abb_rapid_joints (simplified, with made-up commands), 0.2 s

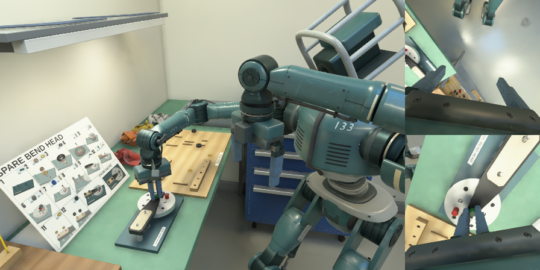R joints 79 51 -77 84 -98 93 -56, 525 -311 75, 1 1 -100, 100 -2 1, 12. L joints 128 20 -97 88 -55 97 -112, 414 47 328, 0 0 -100, 0 100 0, 110. Torso joints 331. Base. Camera 779 442 662, -46 -78 -43, -85 53 -4
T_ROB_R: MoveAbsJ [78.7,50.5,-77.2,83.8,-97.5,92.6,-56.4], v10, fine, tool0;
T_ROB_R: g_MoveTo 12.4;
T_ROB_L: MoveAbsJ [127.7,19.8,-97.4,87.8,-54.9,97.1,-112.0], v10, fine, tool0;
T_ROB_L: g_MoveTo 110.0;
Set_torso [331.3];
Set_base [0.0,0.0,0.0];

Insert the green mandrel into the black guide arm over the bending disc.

T_ROB_R: g_MoveTo 22.4;
